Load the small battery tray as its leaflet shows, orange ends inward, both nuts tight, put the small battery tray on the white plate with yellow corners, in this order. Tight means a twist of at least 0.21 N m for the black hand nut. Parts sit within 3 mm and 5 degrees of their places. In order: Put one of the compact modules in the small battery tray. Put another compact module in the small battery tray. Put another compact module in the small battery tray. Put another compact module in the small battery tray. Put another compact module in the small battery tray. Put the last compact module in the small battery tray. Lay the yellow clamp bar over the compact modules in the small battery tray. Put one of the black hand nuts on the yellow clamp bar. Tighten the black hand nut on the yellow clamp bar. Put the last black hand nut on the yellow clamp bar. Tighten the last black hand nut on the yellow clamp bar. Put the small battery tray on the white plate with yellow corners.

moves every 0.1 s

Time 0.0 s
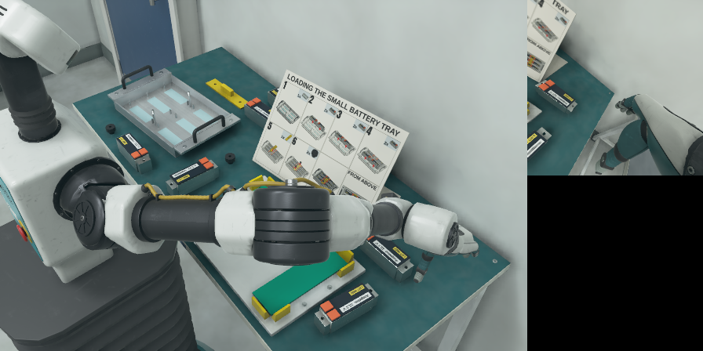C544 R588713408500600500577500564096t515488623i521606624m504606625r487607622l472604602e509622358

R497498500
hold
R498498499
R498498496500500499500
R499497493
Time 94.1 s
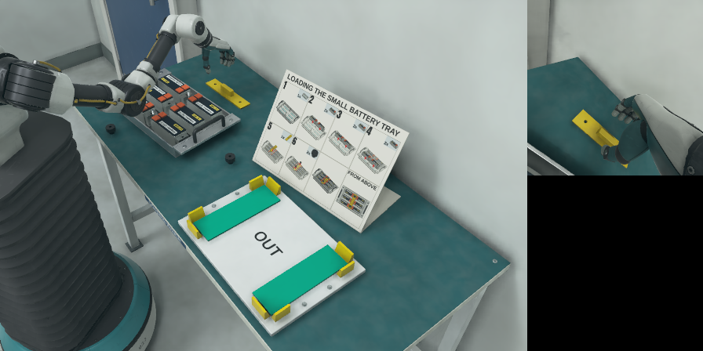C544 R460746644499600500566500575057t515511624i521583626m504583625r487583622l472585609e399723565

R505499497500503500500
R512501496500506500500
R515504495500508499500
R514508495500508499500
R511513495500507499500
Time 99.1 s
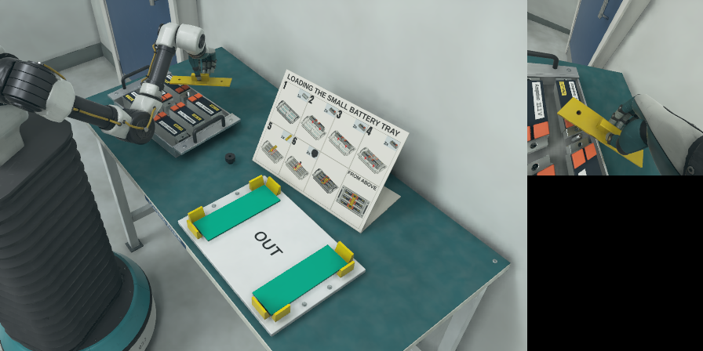C544 R446743625501600501505499600012t515533624i521559626m504560625r487559622l473555609e407734545

R470498479500469501500t500510497
R470498479499469501500
R470498479499469501500
R470498479500469501500
R472500480500471501500
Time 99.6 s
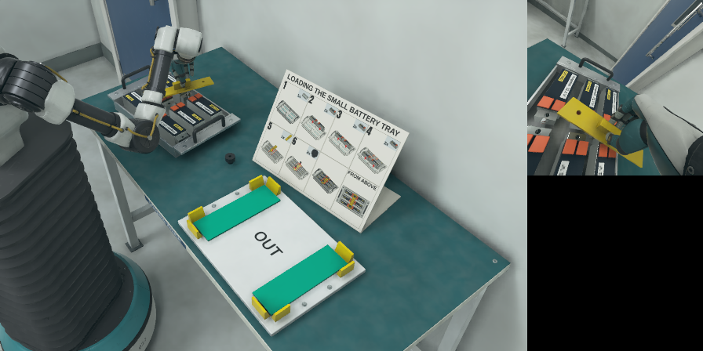C544 R431743615500600500453500588012t515533624i521559626m504560625r487559622l473555609e411735536

R476502483500475500500
R482505487500481501500
R488509492500488501500
R493510495499493501500
R495507498
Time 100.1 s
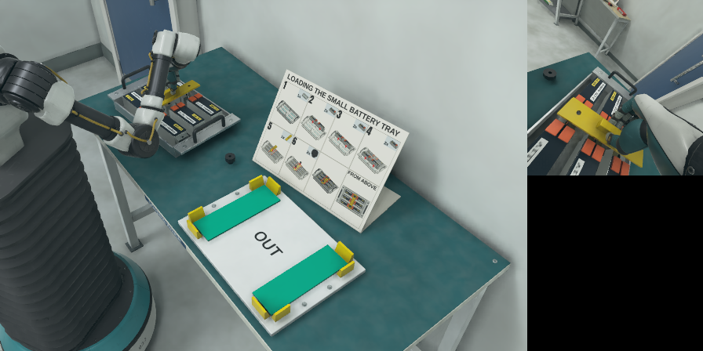C544 R424747609500600500429500571012t515533624i521559626m504560625r487559622l473555609e410737533

R497503499500499500500
hold
hold
hold
R499498500500500501500
R498499500500501502500
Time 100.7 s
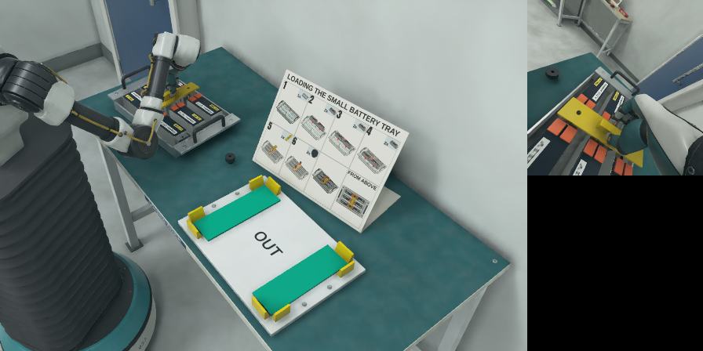C544 R423749609499600500429499570012t515533624i521559626m504560625r487559622l473555609e410737533

R498501499
R498503499
R499504500
R499504500
R499504500
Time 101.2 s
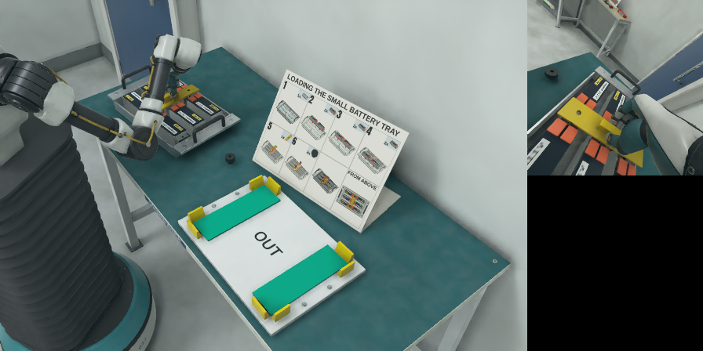C544 R423751609498600500429498571012t515533624i521559626m504560625r487559622l473555609e410738532

R498504499
R498504499
R499503499
R499503500
R499504500
